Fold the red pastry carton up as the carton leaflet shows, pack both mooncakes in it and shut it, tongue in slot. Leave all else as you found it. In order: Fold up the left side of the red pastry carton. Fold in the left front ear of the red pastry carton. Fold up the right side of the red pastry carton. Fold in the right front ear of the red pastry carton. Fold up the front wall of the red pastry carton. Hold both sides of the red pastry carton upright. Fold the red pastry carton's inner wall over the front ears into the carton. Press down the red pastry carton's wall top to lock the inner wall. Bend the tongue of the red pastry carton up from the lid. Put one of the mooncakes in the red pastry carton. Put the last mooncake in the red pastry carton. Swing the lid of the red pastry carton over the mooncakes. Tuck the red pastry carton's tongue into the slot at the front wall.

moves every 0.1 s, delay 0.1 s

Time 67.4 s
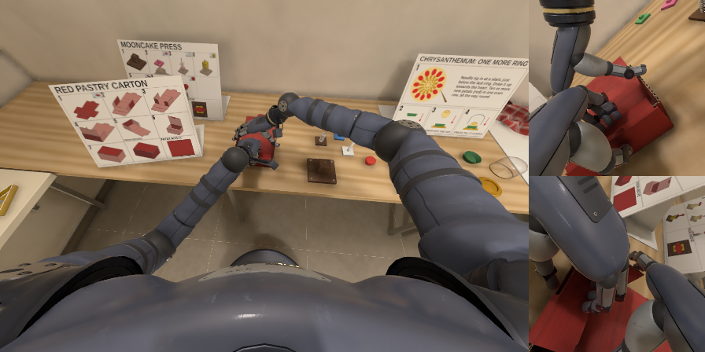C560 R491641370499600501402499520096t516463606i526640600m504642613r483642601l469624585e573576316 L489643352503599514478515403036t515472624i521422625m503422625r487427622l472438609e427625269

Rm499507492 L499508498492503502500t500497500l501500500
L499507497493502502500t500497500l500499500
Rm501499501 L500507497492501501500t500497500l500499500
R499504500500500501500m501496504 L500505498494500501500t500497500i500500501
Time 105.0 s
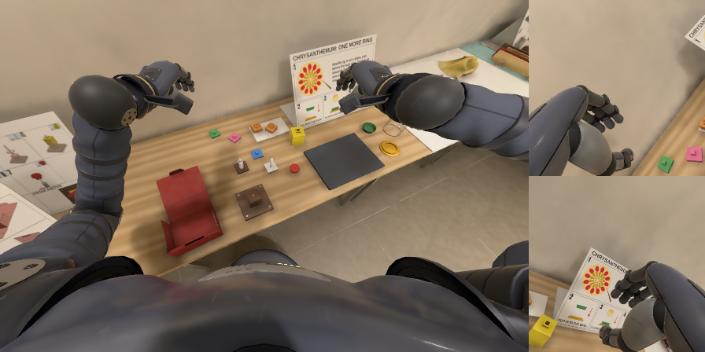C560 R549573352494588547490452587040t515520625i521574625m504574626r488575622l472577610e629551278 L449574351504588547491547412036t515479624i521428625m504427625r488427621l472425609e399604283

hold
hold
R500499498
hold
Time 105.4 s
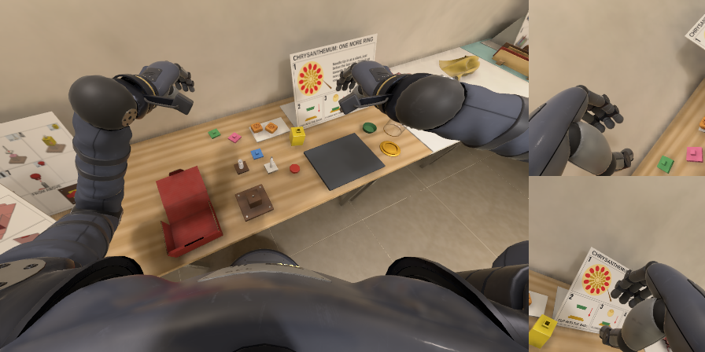C560 R549574351494588547490453588040t515520625i521574625m504574626r488575622l472577610e629551277 L449574351504588547491547412036t515479624i521428625m504427625r488427621l472425609e399604282

hold
R481510515496501500500t500493500i500507500m500507500r500507500l500507500
R463519529493502499500t500487500i500513500m500513500r500513500l501511500
R454524535492501499500l501509500
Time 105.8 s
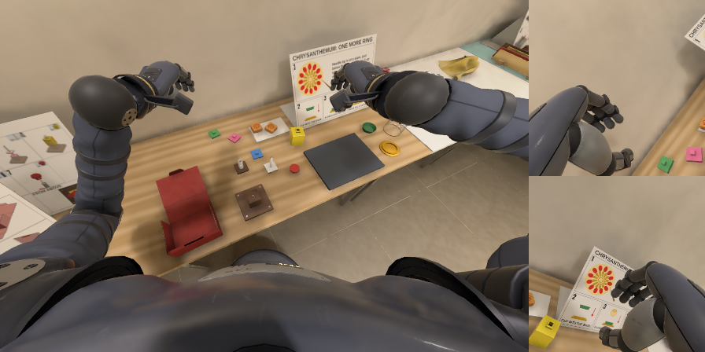C560 R541578357495590543491457590052t515514625i521580625m504581626r488582622l472584610e622553289 L449574351504588547491547412036t515479624i521428625m504427625r488427621l472425609e398604282

R454525535492501499500e457506549
R457526533493500499500l500502499
R460527531494499499500
R462533530494496499500
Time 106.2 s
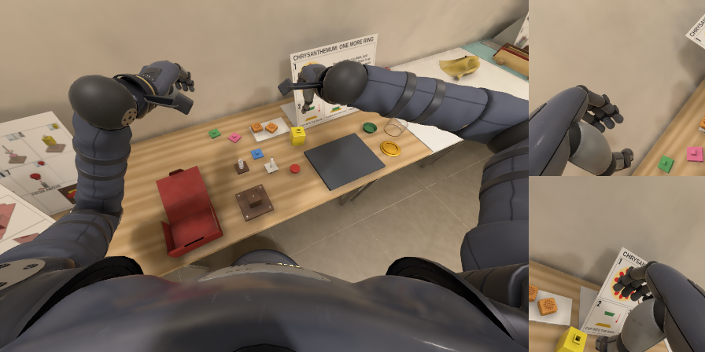C560 R525588369497594533491467594065t515507625i521587625m504587626r488588622l473588609e608555303 L449574351504588547491547412036t515479624i521428625m504427625r488427621l472425609e399604282

R463536531494493499500
R466539531495492499500e466513517
R468540529496491499500e467512515
R468541528496490499500e465514513
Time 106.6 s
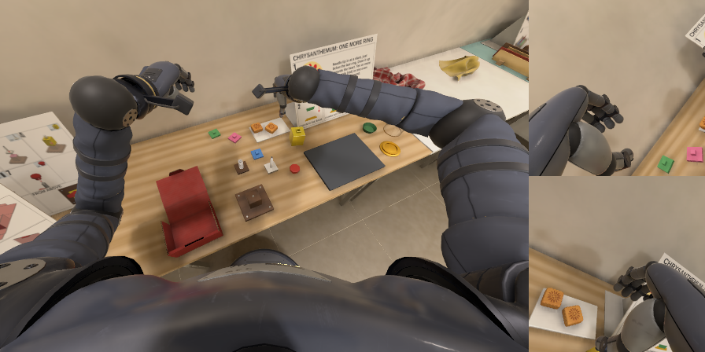C560 R508606384496597523479477595066t515506625i521587625m504587626r488588622l473589609e588562314 L449574351504588547491547412036t515479624i521428625m504427625r488427621l472425609e399604282

R468541529496490500500e461516511
R468541530496490500500e457515510
R470541528496490499500
R475533523497492499500
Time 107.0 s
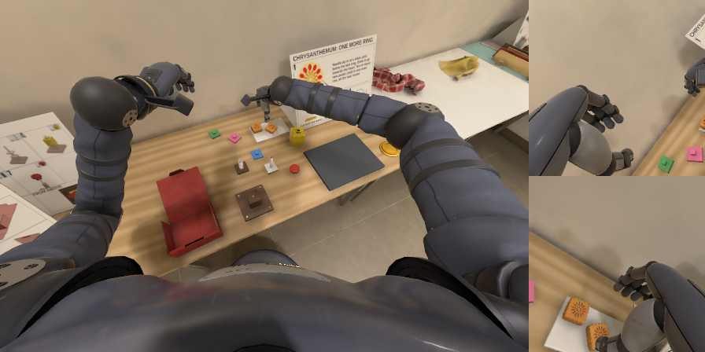C560 R495622394495599515467484593066t515506625i521587625m504587626r488588622l473589609e575566318 L449574351504588547491547412036t515479624i521428625m504427625r488427621l472425609e399604282

R482522517499495500500
R491512508
R498503503501499501500
hold
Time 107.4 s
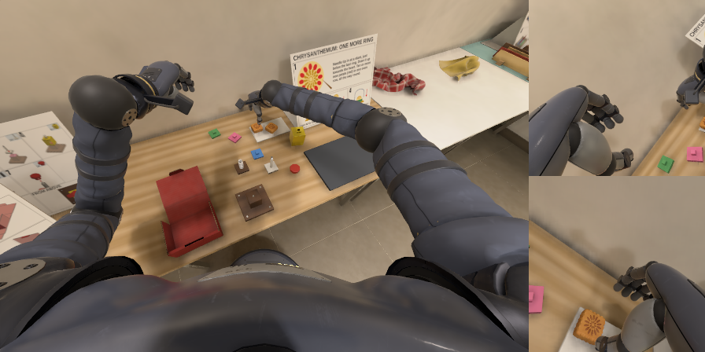C560 R489630400494599513461486591066t515506625i521587625m504587626r488588622l473589609e561571319 L449574351504588547491547412036t515479624i521428625m504427625r488427621l472425609e399604282

R500500500
hold
hold
hold
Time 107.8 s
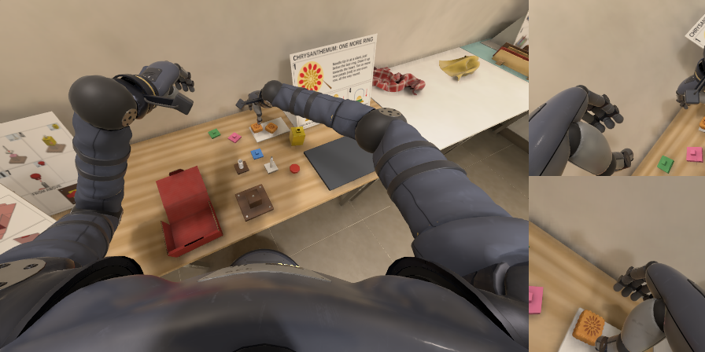C560 R489630400494599513460486591066t515506625i521587625m504587626r488588622l473589609e561571319 L449574351504588547491547412036t515479624i521428625m504427625r488427621l472425609e399604282

R499500500
hold
hold
hold
R501517500498498499500
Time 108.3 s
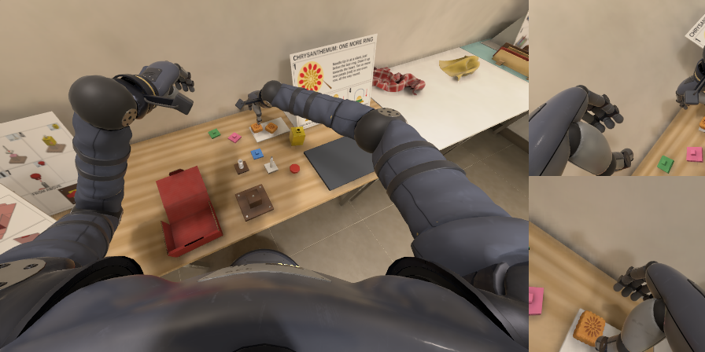C560 R488630400494599513460486591066t515506625i521587625m504587626r488588622l473589609e560571319 L449574351504588547491547412036t515479624i521428625m504427625r488427621l472425609e399604282

R501533499496497498500
R500537499495498498500
R499529501496500498500
R500521501
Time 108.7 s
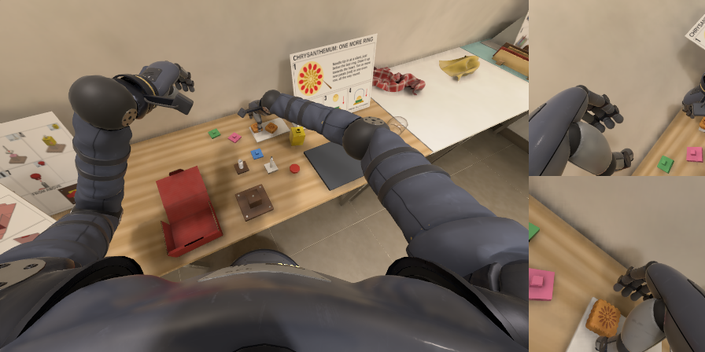C560 R488643400496600507457492590066t515506625i521587625m504587626r488588622l473589609e555576318 L449574351504588547491547412036t515479624i521428625m504427625r488427621l472425609e399604282

R500514500
R501507500
hold
hold
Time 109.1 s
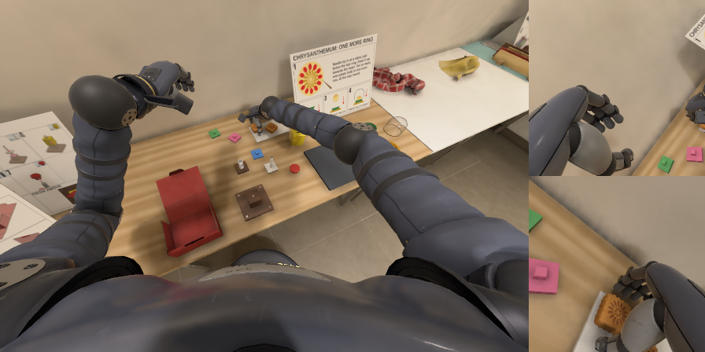C560 R488648400497600506458493590066t515506625i521587625m504587626r488588622l473589609e550579317 L449574351504588547491547412036t515479624i521428625m504427625r488427621l472425609e399604282

hold
Rt500505500i500495500m500495500r500495500l500493500 Lt500509500i500491500m500491500r500491500l500491500
Lt500515500i500485500m500485500r500485500l501487500
Ri500495500m500495500r500495500l500494500
Rt500504500i500495500m500495500r500495500l500494500 Lm500493500
Rt500504500i500495500m500495500r500495500l500494500 Ll500497499
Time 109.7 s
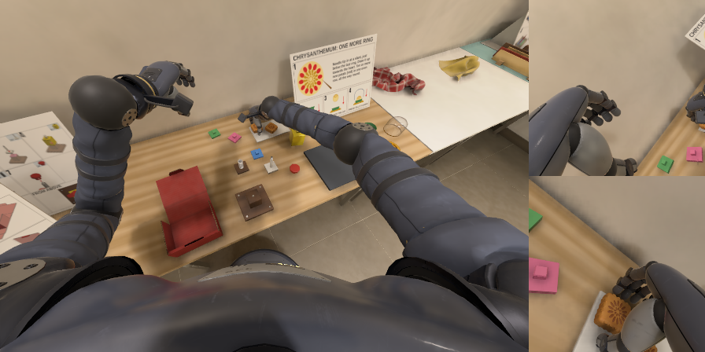C560 R488648400497600506458493590057t515510625i521582625m504582626r488583622l473582609e550579317 L449574351504588547491547412064t515492624i521414625m504414625r488413621l473412609e399604282

Rt500504500i500495500m500495500r500495500l500494500
Rt500504500i500495500m500494500r500495500l500494500
Rt500505500i500495500m500494500r500495500l500494500
Ri500495500m500494500r500495500l500495500
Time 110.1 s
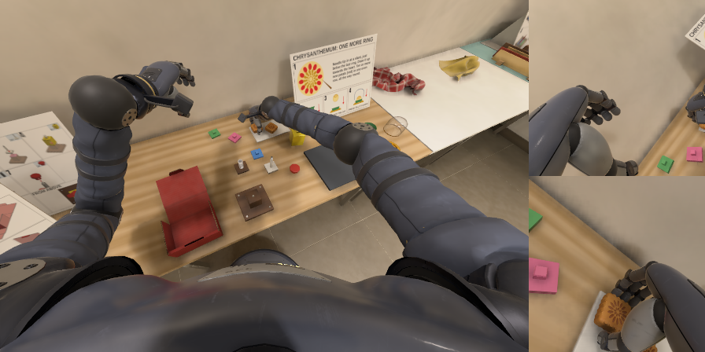C560 R488648400497600506458493590045t515514625i521574625m504574626r488575622l472573609e551579317 L449574351504588547491547412066t515494624i521413625m504413625r488412621l473410609e399604282

Rt500505500i500495500m500494500r500494500l500495500
Rt499500500i500495500m500500499r500494500l500495500
Rt500506499i500498499m500499499r500495500l500499500
Rt500512498i500497499m500498499r500498499
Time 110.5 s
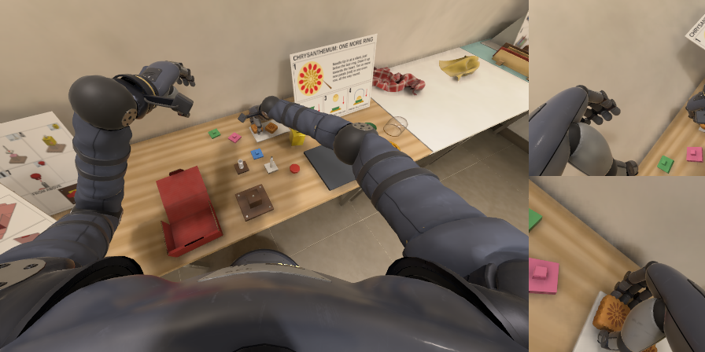C560 R488648400497600506458493590043t515514625i521571626m504572625r487570622l472567609e551579317 L449574351504588547491547412066t515494624i521413625m504413625r488412621l473410609e399604282

Rt501518497i500495499m500496499r500498499
Ri500494499
Rt500516498i500492499m500494499l500499500
R500497500
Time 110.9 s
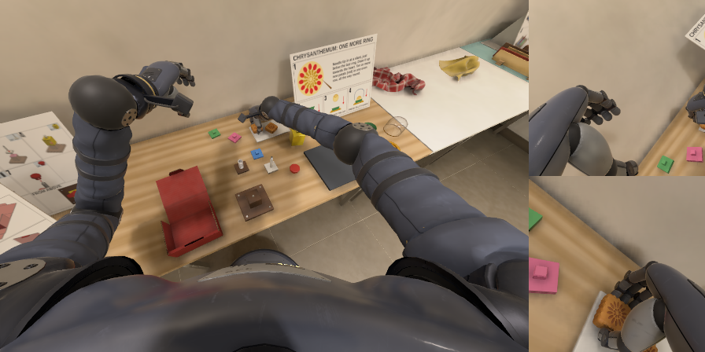C560 R488648400497600506458493590041t516516624i521572625m504572625r487571622l472568609e551579317 L449574351504588547491547412066t515494624i521413625m504413625r488412621l473410609e399604282

R500491500
R500477500501500501500e512486505
R501460500503500501500e522479507
R505450496505501502500e532477507
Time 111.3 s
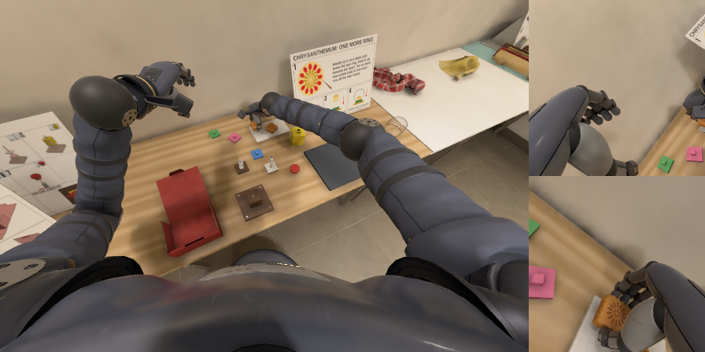C560 R488641400496600508458491590040t516516624i521571626m504571626r487571622l472568609e553577317 L449574351504588547491547412066t515494624i521413625m504413625r488412621l473410609e399605282

R512450490505503502500e540478503
R520454483505505502500
R526460477505506502500
R530463474505507501500t498516497
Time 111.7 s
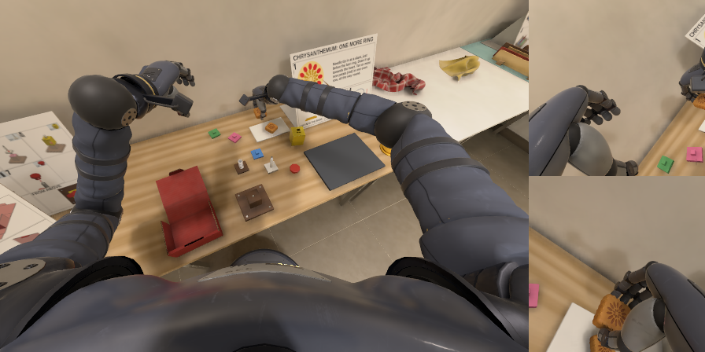C560 R494620395494598516463483591040t516516624i521571626m504571626r487571622l472568609e570567319 L449574351504588547491547412066t515494624i521413625m504413625r488412621l473410609e399604282

R532466473504508501500
R533467472504509501500 L510505507498500500500
R533469472504509501500e536487486 L527514521495499500500
R534469473504509501500e533486485 L540521531493499501500
